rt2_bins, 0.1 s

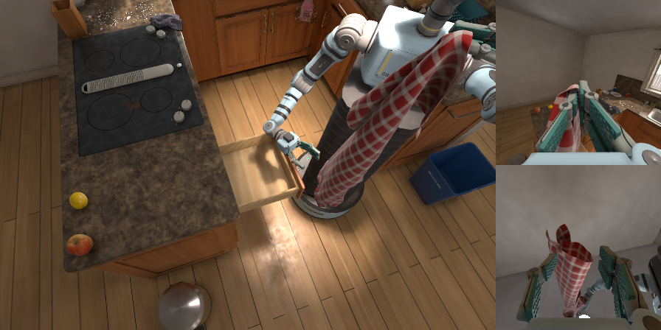R 376 -166 1016, 42 88 21, -90 43 0, 70. L 457 -32 1680, 15 -99 0, -98 -14 14, 2. Camera 923 -159 1970, -39 -20 -90, -45 89 0

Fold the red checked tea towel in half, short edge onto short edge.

0 128 128 128 128 128 128 105 128 128 128 128 128 128 255
